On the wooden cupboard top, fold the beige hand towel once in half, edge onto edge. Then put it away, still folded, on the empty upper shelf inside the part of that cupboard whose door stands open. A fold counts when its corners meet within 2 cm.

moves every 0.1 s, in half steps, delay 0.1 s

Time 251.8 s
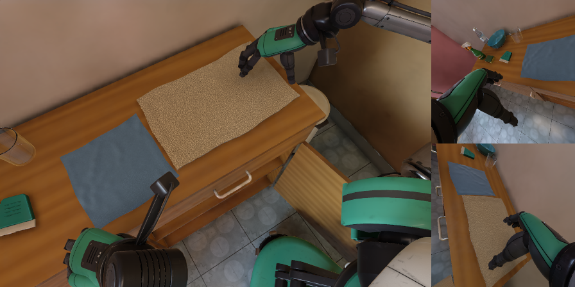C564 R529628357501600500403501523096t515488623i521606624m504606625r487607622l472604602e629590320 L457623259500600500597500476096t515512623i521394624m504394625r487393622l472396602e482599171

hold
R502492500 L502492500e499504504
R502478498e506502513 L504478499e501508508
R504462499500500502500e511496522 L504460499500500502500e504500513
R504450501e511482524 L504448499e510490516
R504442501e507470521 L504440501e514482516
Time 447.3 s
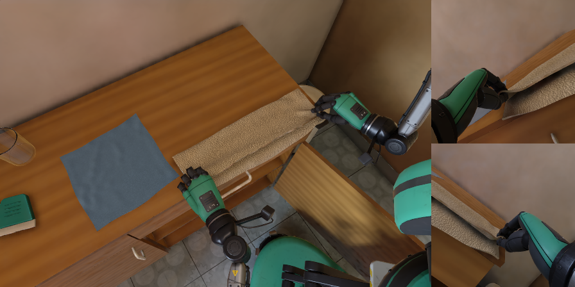C564 R573669359455577546446436555000t516538625i522553626m505550625r488547622l472549609e605569342 L485669307466574557539567436000t515456623i520444625m504446625r487450622l472448609e508640179

hold
R500500498502500502500 L501504496502500502500
R503504496 L503508492505500505500
R505508493503498505500 L506512489511500506500
R505510491505498505500t504536482i497478490 L508514487513500506500i500517493
R505510493505498505500t502526488i498486494m499497497r499505500l499505500 L510518487513500508500t502484492i500511496m500503498r500496500l500496500
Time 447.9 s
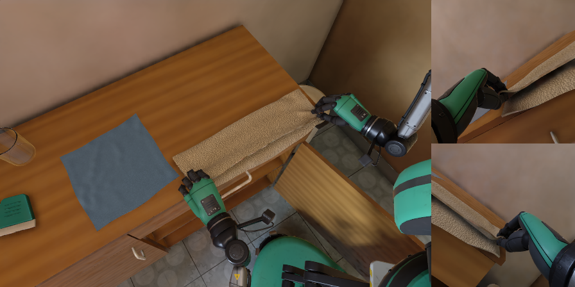C564 R573670358454575547447434553000t516538625i522553626m505550625r488547622l472549609e606571343 L486671306464571560537570439000t515456623i520444625m504446625r487450622l472448609e511643177

R505508495503500505500t501506496i499501498m499508499r500510500l499510501 L508514487511500508500t500502499i500499499m500495500r500492500l500493500
R503504496501500504500t500491499i499511499m499514500r499521502l499517501 L505510491507500505500t499515501i499491500m500489500r500488500l500485500
R500500498502500502500t500488499i499514500m500515501r500515500l501515500 Lt499517502i500490500m500488500r501492500l499488500
R500498500t500486500i499512499m500511501r501508499l501510499 L500498502t499515502i500491501r500491500l500493500
R500498502t500493500i500505499m500504500r501502499 Lt499513502i500497500m500497500l501496500
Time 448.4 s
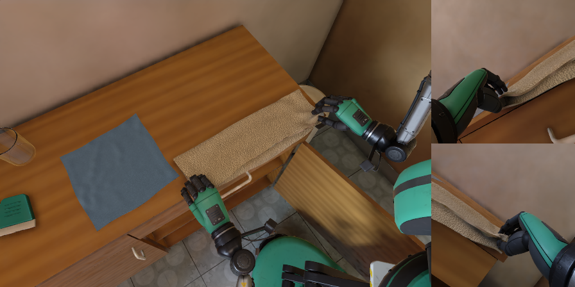C564 R574672357451572549449431551015t515533624i521563626m504563625r487565623l472565610e606576344 L487673304460564565533577445013t516464623i521437625m504436625r488439621l472435610e516649174

R497496504t500499500i500500499 L498500502t500513502l501498500
R497496504m500499500 L498500502t500513502
R498496502 L498500502t500513502m500501500
R498496502 L500502502
R500496500 L500502500t499512502
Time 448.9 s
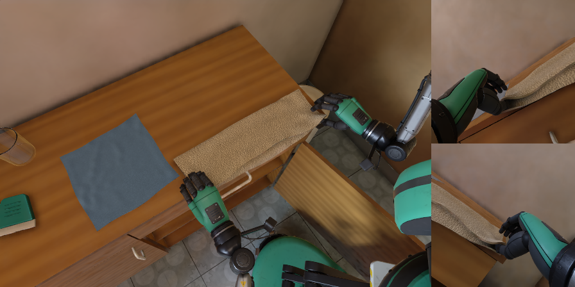C564 R574671357451572549449430551025t515527624i521567625m504567625r488567622l472569609e606575344 L487672304460564566533577445022t515470623i521434625m504433625r487433621l472431609e516648175

R503496496 L503502496
R508498489 L508504487
R510500483500498500500 L513504480
R513500478 L514504476
R513500478t500499500i500501500m500501500r500501500l500501500 L513500478t500501500i500499500m500499500r500499500l500499500
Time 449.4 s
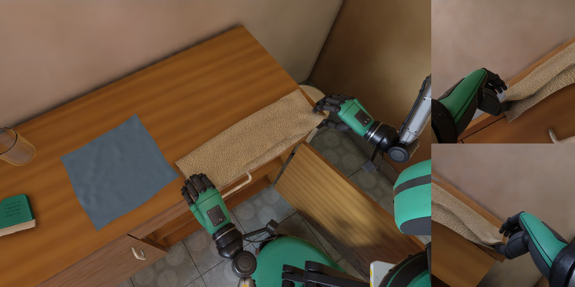C564 R575671355451572549449431551025t515527624i521567625m504566625r488567622l472569609e606575344 L488672302460564565533577445031t514479625i521434625m504434625r487433621l472431609e516649172

R513500478500498500500 L515500476t501494499
R513500478t500496500i500504500m500504500r500504500l500504500 L515498476t501496499i500495500m500495500r500495500l500495500
R513494480500496500500t500496500m500504500r500504500l500504500 L513492480496500497500
R513490482498496500500 L511488481493500495500
R510490485498496498500l500502500 L508486487493500495500
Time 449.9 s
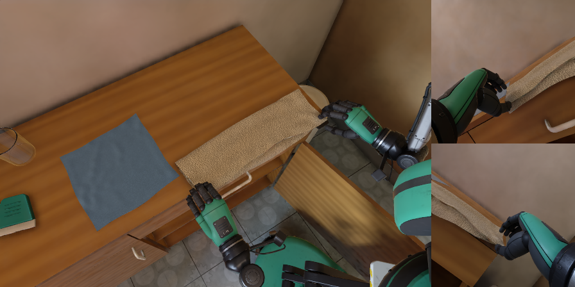C564 R578670349450572548448431550031t515524624i521570625m504570625r488570622l472572609e606577344 L492672296461565565534576444033t515477624i521430625m504430625r487429622l472427610e517649166

R508492489498496498500 L506490489493500495500
R503496494
hold
hold
hold
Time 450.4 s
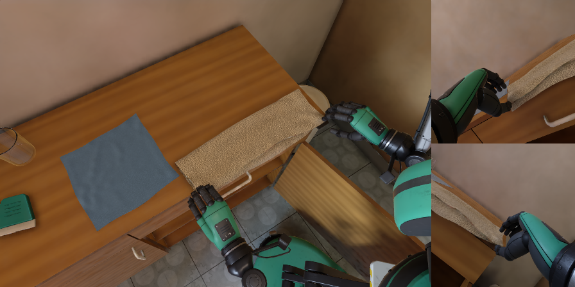C564 R580669347449573546446432549033t515523624i521571625m504571625r488572622l472574609e606576344 L493670294463569562536572441034t515478624i521429625m504429625r487428622l472426609e514647164

R500500502t500497500i500503500m500503500r500503500l500502500 L500500500t500503500i500498500m500497500r500498500l500497500
R500502502t500496500i500504500m500504500r500504500l500503500 L502504500502500502500i500497500r500497500
R499506504t500495500i500505500m500505500r500505500l500505500 L502508502504500503500t500505500i500495500m500495500r500495500l500496500
R499508506500502500500r500503500l500503500 L500510502504500503500t500503500i500497500m500498500r500497500e508504503
R499508506t500495500i500504500m500504500r500504500l500504500 L500510502504500503500t500505500i500496500m500496500r500496500l500495500e506504503
R499506506502504500500t500497500 L502510502506500503500t500503500i500498500r500498500l500497500
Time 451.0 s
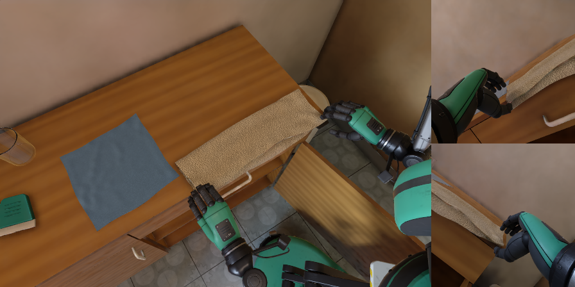C564 R580670348449573546446432549044t515518624i521576625m504576625r488577622l472579609e606577344 L493671294461567563535574442043t515482624i521424625m504424625r487423622l472422610e515648164

R499506506t500495500i500505500m500505500r500505500l500505500 L499512504506500503500t500505500i500495500m500495500r500495500l500495500
R499506506t500498500i500502500m500502500r500502500l500502500 L499510504506500503500t500502500i500498500m500498500r500498500l500498500
R499508504500502500500t500495500i500505500m500505500r500505500l501504500 L500510502504500503500t500505500i500495500m500495500r500494500l500495500
R497508504t500498500i500502500m500502500r500502500l500502500 L500510502504500503500t500502500i500498500m500498500r500498500l500498500
R497508506500502502500t500494500i500506500m500506500r500506500l501503500 L500510502504500503500t500506500i500494500m500494500r500494500l500495499
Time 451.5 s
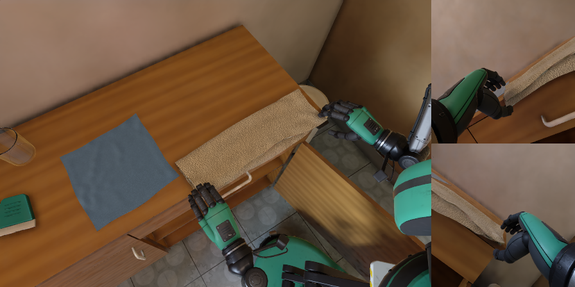C564 R579672350450573548447431550053t515513624i521581625m504581625r488582622l472584610e606579345 L493674295460564566533577445053t515487624i521419625m504419625r487419622l472416610e518650165

R499508506500504500500t500498500i500501500m500501500r500501500l500502500 L500510502506500503500t500502500i500498500m500498500r500498500l501499500
R499506506t500494500i500506500m500506500r500506500l501503500 L500510502506500503500t500506500i500494500m500494500r500494500l501497500
R499506506500502500500t500498500i500501500m500501500r500501500l500502500 L500510502504500503500t500502500i500498500m500498500r500498500
R499508506502502502500t500493500i500506500m500506500r500506500l500505498 L502510502504500503500t500507500i500494500m500494500r500494500l500495498
R499508506t500498500i500501500m500501500r500501500l500502499 L501510504504500503500t500502500i500498500m500498500r500498500l500498499
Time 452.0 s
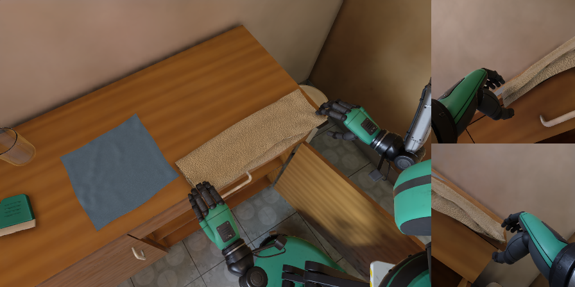C564 R579674351451572549449431551066t515506624i521587625m504587625r488588622l473589609e606581345 L493677296458560568531580448066t515494624i521412625m504412625r487412622l473411609e521652166

R497508508500502500500t500496500i500504500m500504500r500504500l500505498 L499510506504500503500t500504500i500496500m500496500r500496500l500496499
R497510510 L497510508504500503500
R495516509 L492510511
R492520511l499503499 L490506513
R493518509 L490504513
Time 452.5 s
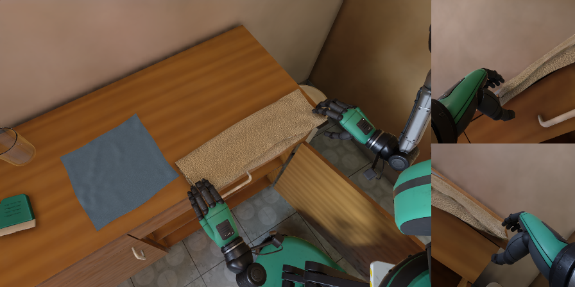C564 R578678354451572550450430551075t515502624i522592625m504592625r487592622l473592608e606583345 L492679298457557570530582451075t514498625i521408625m504408625r487407622l473406607e522653169

R497514506 L492504513
R500514502 L494502513
R500512502 L495500509
R500508500 L495498507
R500506500 L495500505
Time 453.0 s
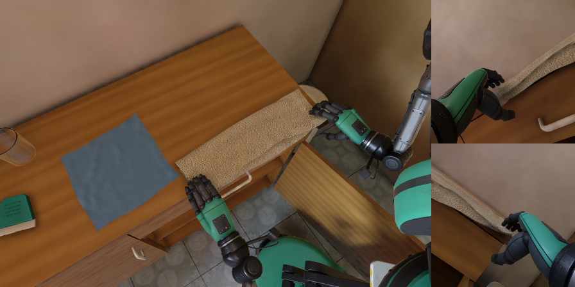C564 R577681355451572550450430551075t515502624i522592625m504592625r487592622l472594608e606587345 L490680301458558570530582451075t514498625i521408625m504408625r487407622l473406607e522653173

R500504500
hold
Ri499500500
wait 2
L500498502
Ri500500501 L497498504
R500502500500502500500m501501500 L497500506
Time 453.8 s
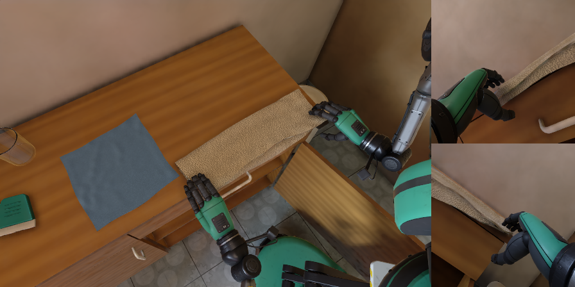C564 R577682355451572550450430551076t515502624i521592625m504592625r487592622l472594608e606588346 L490680302458558570530582451075t514498625i521408625m504408625r487407622l473406607e522653173

L495500505
R500502498 L495500507
R501502496 L495498509
R503502494m500499500 L497498510
R503502492i500498500m499499500 L495500509
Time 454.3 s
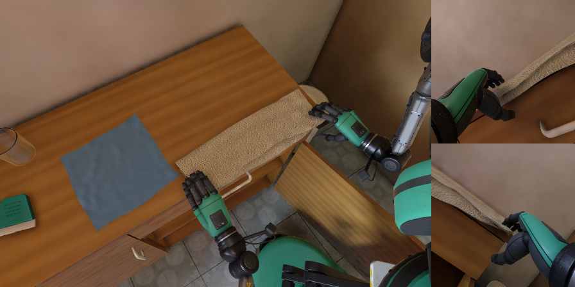C564 R577683354452572550450430552077t515502624i521594626m504593625r487592622l472594608e606589346 L488680304458557570530582451075t515498625i521408625m504408625r487407622l473406607e522652175

R505500493 L495500509
R505500493i500497500 L494500511
R505500493m500498501 L494500511
R505502493i500497500 L495500509
R505502493m500498500 L495498505
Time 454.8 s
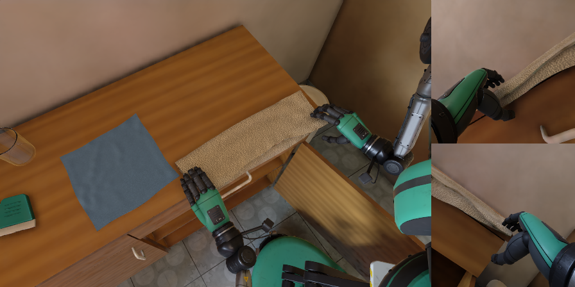C564 R579683353452572550450430552077t515502624i521593625m504593626r487592622l472594608e607589346 L487680307458558570530582451075t515498625i521408625m504408625r487407622l473406607e521652179

Ri501497500 L497498504
Ri501496500 L497498504
R500500498
hold
Rm501498500
Lt501500500
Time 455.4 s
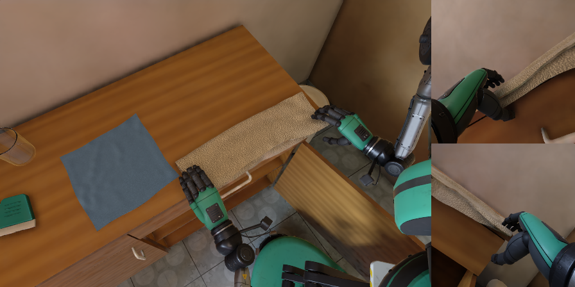C564 R579683352452572550450430552076t515502624i521592625m504592625r487592622l472594608e607590346 L486680308458558570530582451076t514499624i521408625m504408625r487407622l473406607e521651180

R500496502 L500500500502502500500
R498492502i499496500m500498500
R494486503500498500500 L500500498
R489482507502498500500t500501500r500499500l500499500 L502498498t500499500i500502500m500501500r500503500l500502501
R486484512502498500500 L502496498i500501500r500501500l500501500
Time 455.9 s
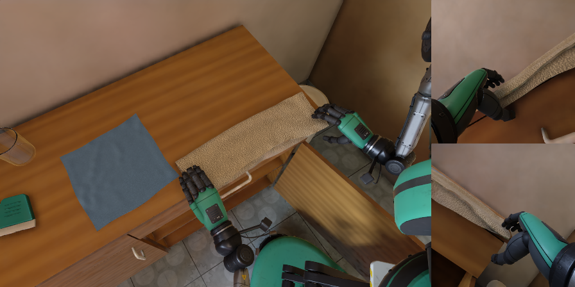C564 R578681352451572550450430552073t515502624i521589625m504591625r487592622l472594608e606588346 L486680307458557571529582451076t515499624i521408625m504408625r487407622l473406607e521651180

R482490516502498502500t500502500i500501500r500498500l500499500 L502494498t500498500i500502500m500502500r500502500l500501501
R479494517502496502500 L503492496t500495500i500503500r500506500l500505501
R482494516502496502500t500504500i500499500m500497500l499501500 L501492496t500498500m500502500r500502500l499501500
R486494512502498502500t500505501i500496501m500499500r500497500 L501492496t500496500i500503500m500502500r500505500l500504501
R491494509t500504500i500497500m500498500r500499500l499500500 L503492494t500488500i500507500m500505500r500505500l500504500
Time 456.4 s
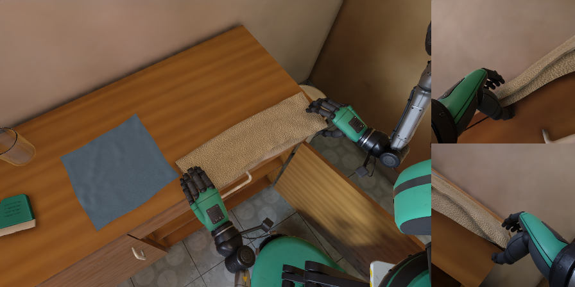C564 R574678356449570550450429549069t515505624i521588625m504589625r488590622l473589609e606585345 L487678307458557571529582451069t515495624i521412625m504410625r487412622l472411609e521651178

R495496505t500504500i500498500r500496500l500498500 L505494491t500497500i500503500r500502500l500501500
R500496502t501511500i500495500m500497500r500494500l500495500 L505494491t500493500i500505500r500504500l500504500
R500496500t500503500i500497500m500495500r500496500l500497500 L505494491t500501500i500501500m500502500r500501500l500501500
R502496500t500503500i500495500m500495500r500495500l500496500 L505496491t500497500i500502500m500501500r500504500l500504500
R502496498m500495500r500496500 L505496493t500488499i500507500m500504500r500505500l500504500
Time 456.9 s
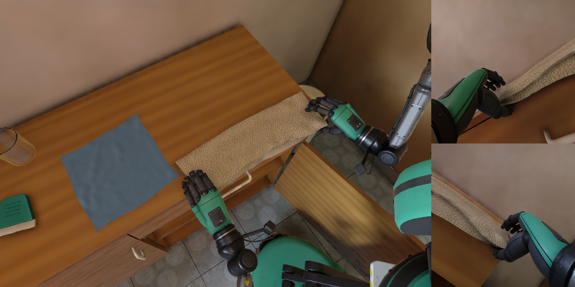C564 R573677357449570550450428549055t515513624i521583625m504585625r488584622l472585609e606583345 L488677305458557571529582451056t515488625i521418625m504415625r487418622l473416609e521652176

R505496497t500503500i500495500m500495500r500495500l500496500 L505494495t500496500i500505500m500504500l500504500
R505496497t500503500m500495500r500496500l500497500 L503494494m500505500
R503494496t500504500m500499500r500495500l500495500 L503494494t500501500i500503500m500505500r500503500l500503500
R503494496t501515498i500493499m500496499r500495500l500495500 L503496494m500505500l500503500
R503496494t500503500i500495500m500495500r500496500l500497500 L503496494t500496500i500505500m500505500r500505500l500505500
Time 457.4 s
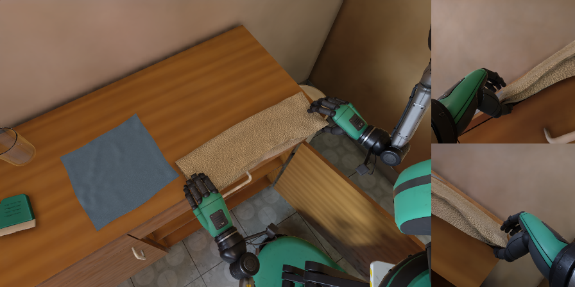C564 R573676356449570550450428549046t515517624i521577625m504579625r488577622l473578609e606583345 L489676303458557571529582451044t515482624i521424625m504422625r487423622l473422609e521652174

R505496495t500502500i500496500r500496500l500497500 L503494494m500505500
R505496495t499500501i500496501m500496501r500495500l500496500 L503494494t500496500i500505500m500504500r500505500l500505500
R505496497m499495500l500496500 L503496494t500496500m500504500
R503496496t500505499i500497499m500498499r500495500l500495500 L505496497t500495499m500501500r500505500l500504500
R503496496t501514497i500492498m500495499r500494500l500494500 L503496496t501486497i500507499m500503499r500504500l500504500
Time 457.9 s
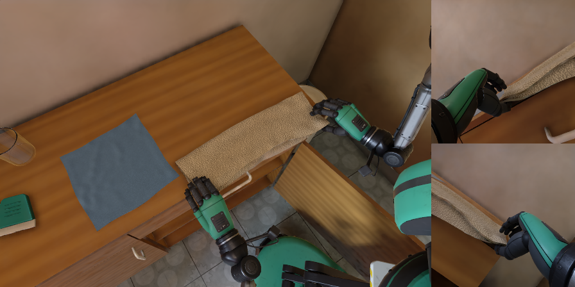C564 R574675355449570550450428549032t515524624i520569626m504571625r488570622l472573609e606582345 L490675302458557571529582451032t516477624i521430625m504429625r487430622l472428609e521652172

Rt500500501i501500500m500499500r500501500l500500499 Lt500499500i500501500m500501500r500501500l500501500
Rt500496501l500502500 L500498498t500494499i500504499m500503500r500503500l500503500
Ri500504501 Lt499507502i500496501m500501501r500498500l500498500
Rt500497500 Lt499505501
Lr500497500l500497500
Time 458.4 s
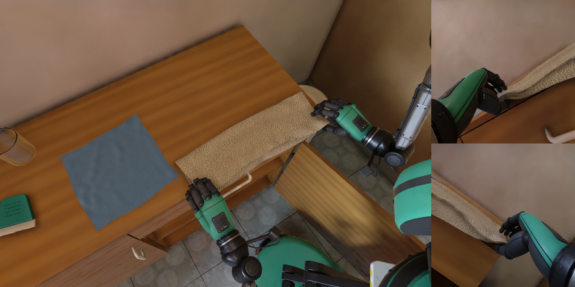C564 R575675355449570550450428549029t515525624i521569625m504570625r488570622l472572609e606582345 L490674301458557571529582451025t515472624i521433625m504431625r487432622l472430609e521653171

Li500499500
hold
Rt500502500i500498500m500498500r500497500l500498500 Lt500499500i500501500r500503500l500503500
R502498498t500504500m500499500r500494500l500494500 Lt500494499i500504499m500502499r500506500l500507500
Rt501510498i500495499m500498500 Lt500498500i500503500m500503500r500502500l500502500
R502500498t500503500i500497500m500496500r500497499l500497500 L502502498t500496500i500502500m500501500r500504500l500504500
R502502498t500506498i500496499m500498499r500497499l500497500 Lt501488497i500506499m500503499
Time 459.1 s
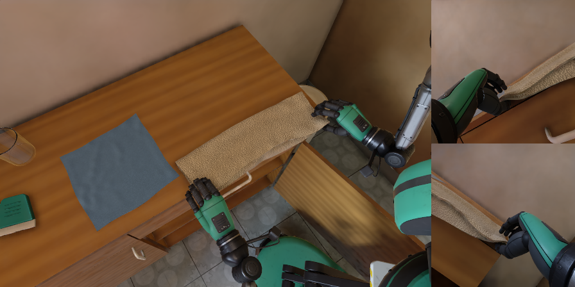C564 R575675355449570550450428549024t515529624i521566625m504568625r488565622l472567609e606582345 L490674301458557571529582451024t515472624i521434625m504433625r487435622l472433609e521653171

R505502497t499498501i500499500m500499500r500498500 L502504498t500497500i500504500m500504500
Rt499501501i500496501m500496501r500496500l500496500 Lt500498500i500502500m500501500r500503500l500503500
R503500496500498500500t500501501i500497501m500497501 L502502498t501491497i500506498m500503499r500503500l500503500
R503500496t500504500i500495500m500495500r500495500l500496500 L503502496500498500500t503476491i499513496m500507498r500504500l500503500
Rt500505500i500495500m500494500 Lt503473488i499514495m500508497
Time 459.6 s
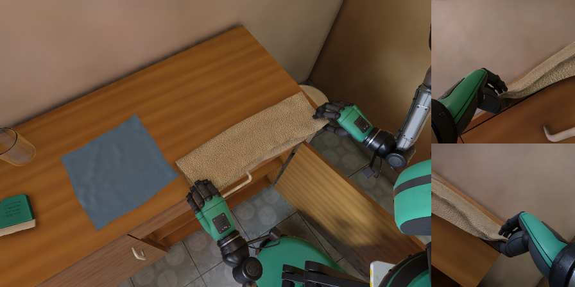C564 R576675354448570550450428548016t515531624i521561626m504563626r488561621l472562609e606582345 L490675301458557571529582451013t515465623i521439625m504436625r487439622l472437609e522653171

R502502498i500494500r500495500l501495500 L500502498i499513495m500507498l501502500
R503502496t500504500i500494500m500494500r500495500l501494500 L500502498i500514495r500502500l501502500
R505500497t500505500i500492499m500494499r500495500l500494500 L502504498t503479490m500505499r500502500l500503500
R503500496t500506499i500491498m500493499r500495500l500494500 Li500515495m500506498r500502500
R502500498502500500500t500508499i500491498m500493499r500495500l500494500 L500502498t503478490i499516495r500502500l500502500
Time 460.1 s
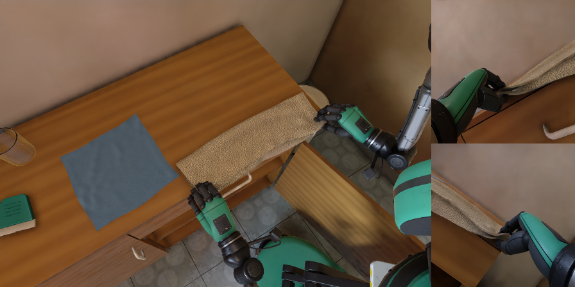C564 R576675353448570550450428548007t515535625i521556627m504557626r488553622l472555610e606583345 L491675300457557570529582451002t516458621i521441624m504441624r487443622l473441609e522653171

Rt500504499i500496499m500493499r500495500 L500500498t502478489m501507498r500502500l500502500
R500500500500500500500t500511497i499492498m500495498 Lt502477489i499517494e494496499
Rt502525491i498485494m501491495 Lt503476488m501507497r500502500l500502500
Rt504537484i498479491m501488493 Li499517493m500507497
Rt504538482i498477490m501487493 Li499518493
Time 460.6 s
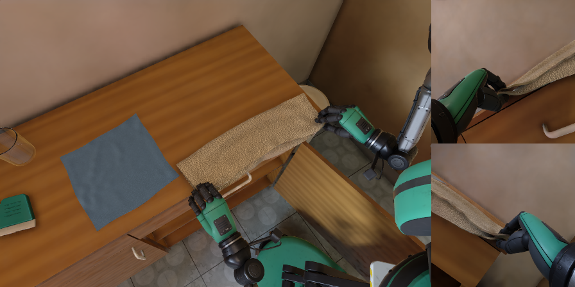C564 R576675353448569550450428548005t515535626i521554627m503554627r488547622l472549610e606583345 L491676300457557570529582451001t516458622i521441625m504442624r487445622l472443609e522653171

R502502500
Lr500501500
Lt502475488m501508497l500501500
hold
hold
Lm500508497r500501500
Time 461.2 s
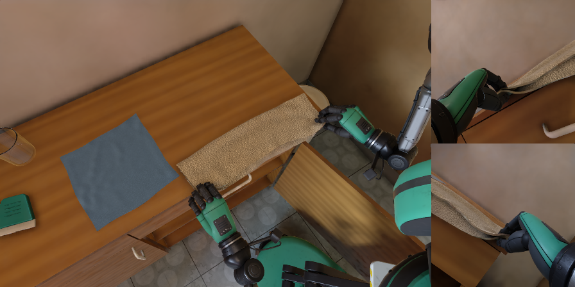C564 R576675353448569550450428548002t515538625i521554627m502555627r488547622l472549610e606583345 L491676300457557570530582451001t518458622i523441625m504443625r487448622l472446609e522653171

Lt501475487
hold
Li497518493
L500498502498500500500
R502496500498498498500 L500492500496500497500t502474487l500501500
R502486498497498495500 L500482498495500495500
R503472492495496493500 L499468496491502495500i497519493
R502458488493492493500 L499454492487502492500
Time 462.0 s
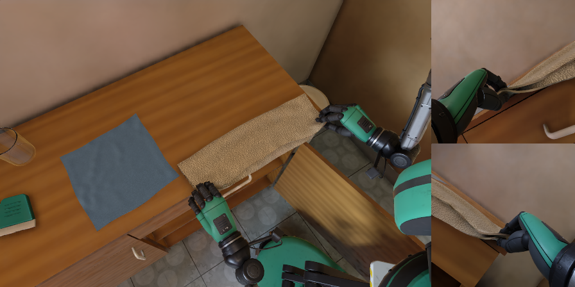C564 R577673353449571548448429548001t515538625i521554627m502554627r488547622l472549610e606581345 L491673300459560569531580449001t518458623i523442626m504443625r487448622l472446609e521652170

R504444482491488491500 L500440484483502490500m500508496r500501500
R505436477490488488500 L503434478480504487500t502472486i497519492l500501500e428436482
R507440467490488488500 L506440469478506487500
R510454457491486491500 L508456459479506489500m501508497
R511482449496488497500 L509482451487506492500
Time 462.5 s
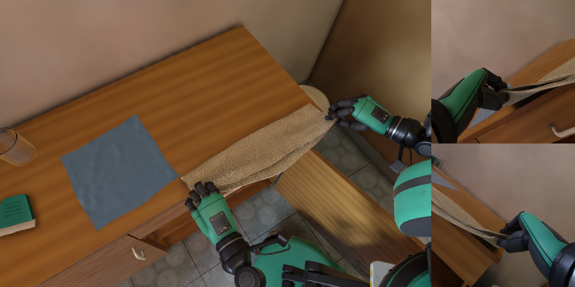C564 R578659346452579537437439548001t515537625i521554627m502554626r488547622l472549610e602561340 L492659294467574559536567436000t518459623i524443626m504444624r487449622l472447609e507640165

R512510443502490502500 L510508445
R511538439503494506500 L510536441500504500500m500508496r500501500
R509556439505496509500 L506556440
R500568443505500509500 L498568443504502501500e541524441
R489572450505502507500 L489572450504502501500e543524452
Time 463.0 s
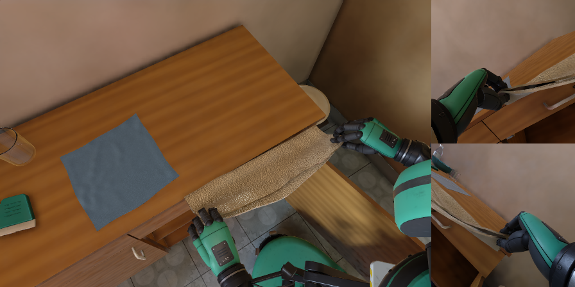C564 R580665332447577535436437543001t515538625i521554627m502554626r488547622l472549610e604573344 L494664280470576557535565432000t518459623i524443626m504445625r487450622l472447609e508639151

R477576460501506504500 L478576458504502503500e543526466
R468578467500510500500 L470580468502502502500
R459576472500512500500 L463580473500502500500
R457574474500512498500 L459574474
R459566478500512498500 L459566478
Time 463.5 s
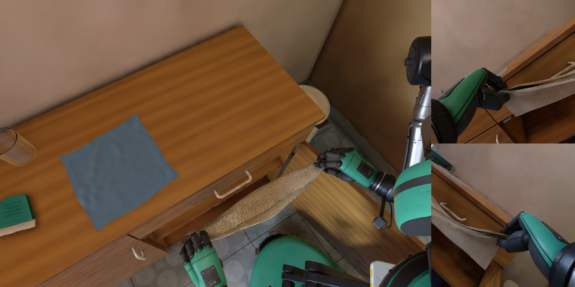C564 R573687321447574541442433546001t515538625i522554627m502554627r488547622l472549610e607603345 L487686269471575560533567433000t518459623i524443626m504445625r487450622l472447609e520646143

R462554483500512498500 L464556483
R471538488498510500500 L474540486500500500500
R481524491498506500500 L483524490
R492512497 L493512495
hold
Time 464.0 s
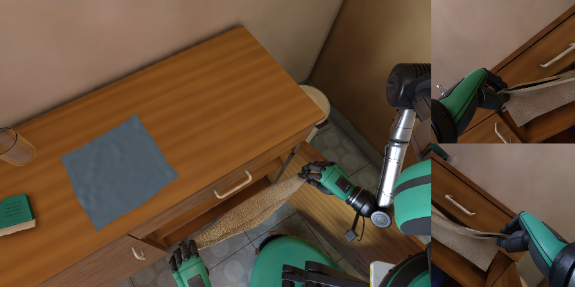C564 R565698318451575545445433551001t515538625i522554627m502554627r488547622l472549610e605618341 L479698265471575560533566433000t518459623i524443626m504445625r487450622l472447609e532655146

R500498500
hold
hold
hold
hold
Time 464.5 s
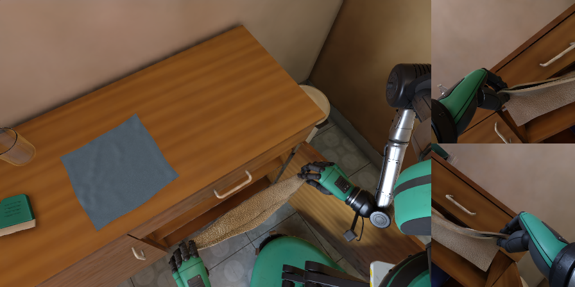C564 R565698318451575545445434551001t515538625i522554627m502554627r488547622l472549610e605618341 L479698265471575560533567433000t518459623i524443626m504445625r487450622l472447609e534656146

hold
hold
hold
hold
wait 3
Re510500497
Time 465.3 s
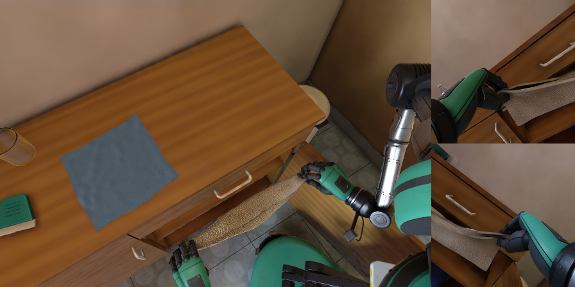C564 R565698318451575545445434551001t515538625i522554627m502554627r488547622l472549610e605618341 L479698265471575560533567433000t518459623i524443626m504445625r487450622l472447609e534656146

Re521498495
R502500500e523498493
Re525496493
Re527496492
R500498500500502500500e527496492
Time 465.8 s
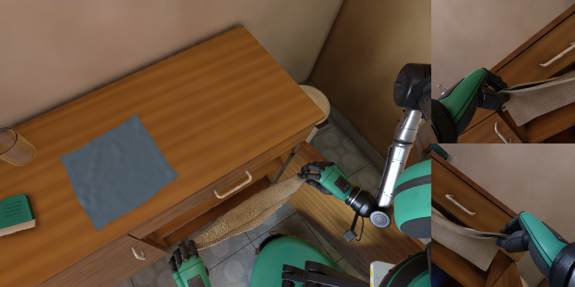C564 R565698318451575545445434551001t515538625i522554627m502554627r488547622l472549610e610618340 L479698265471575560533567433000t518459623i524443626m504445625r487450622l472447609e534656146

R500498500e525496491
Re530496490
Re530496488
Re530496488
Re532494486
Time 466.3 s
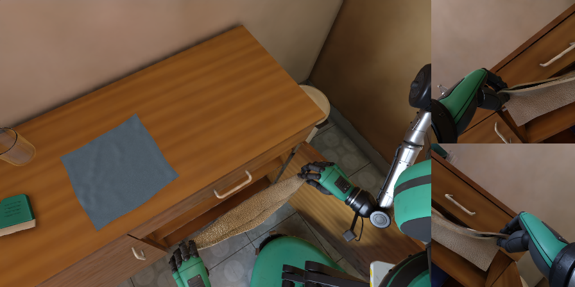C564 R565698318451575545445434551001t515538625i522554627m502554627r488547622l472549610e617617337 L479698266471575560533567433000t518459623i524443626m504445625r487450622l472447609e534656146

Re534494485
R502498502e539494479 L498498500
Re544494476
Re542494474
R500498500502500500500
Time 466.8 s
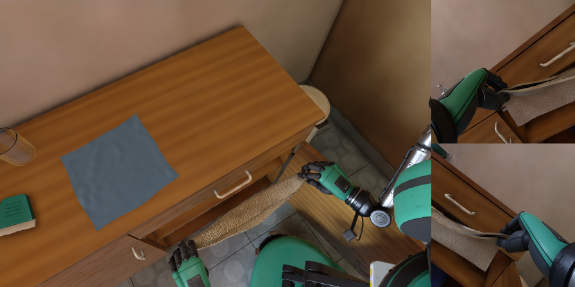C564 R565698318451575545445434551001t515538625i522554627m502554627r488547622l472549610e627615332 L479698265471575560533567433000t518459623i524443626m504445625r487450622l472447609e533656146

hold
hold
hold
hold
hold
hold
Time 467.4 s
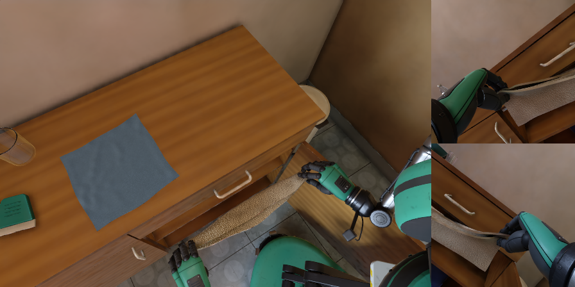C564 R565698318451575545445433551001t515538625i522554627m502554627r488547622l472549610e630615330 L479698265471575560533567433000t518459623i524443626m504445625r487450622l472447609e534656146

hold
R500502500 L500502500e494502497
R500508500e507506495 L502510500e496510497
R500520500e509516491 L502524500e498524498
R502530500e507526493 L500534500e498536498
R502542500500500498500e503536494 L500544498500500498500e495546495
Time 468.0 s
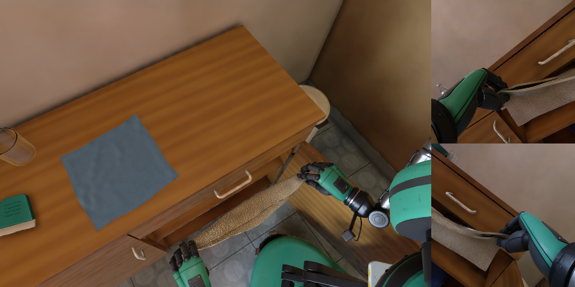C564 R565701318451575545445434551001t515538625i522554627m502554627r488547622l472549610e631617329 L480701266471575560533566433000t518459623i524443626m504445625r487450622l472447609e534658146

R500548500e503542490 L500550498e498552498
R500554500e504546486 L500556500e504556503
R502548500e501542490 L500550500e498552500
R502544500e497538495 L500544500e489548494
R500540498e494536497 L500540500e487546492
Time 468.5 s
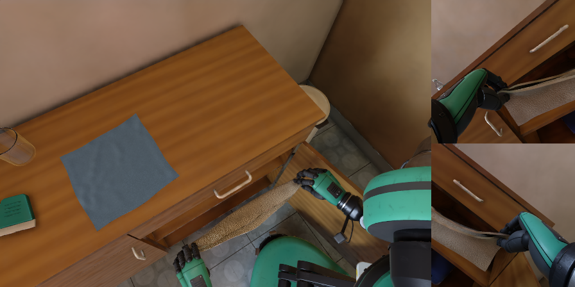C564 R566714318452575545445434551001t515538625i522554627m502554627r488547622l472549610e632628327 L480715265471575560534566433000t518459623i524443626m504445625r487450622l472447609e534672146

R500542498e495538495 L502544500e491548495
R500540500e494536497 L500540500e489548492
R500542500500500500500e494536497 L500540500e493552495
R500544500e495538495 L500544500498500498500e493552495
R500542500e494536497 L500542500e491552493
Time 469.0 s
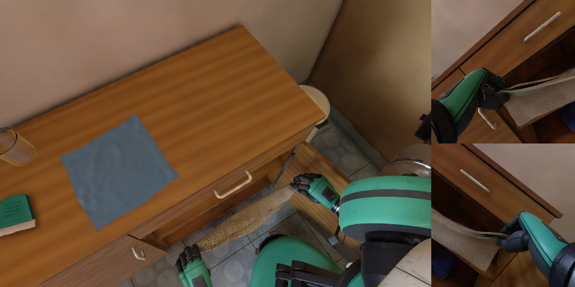C564 R566726318452575545444434551001t515538625i522554627m502554627r488547622l472549610e630638326 L480726265472575560534566433000t518459623i524443626m504445625r487450622l472447609e532685144

R500540500e492536497 L500540500500500500500e489552492
R500542500e493536495 L500542500e491554493
R500544500e495538493 L500544500e493554495
R502542500e495536493 L500542500e493554495
R500540500e495534491 L500540500e493554495
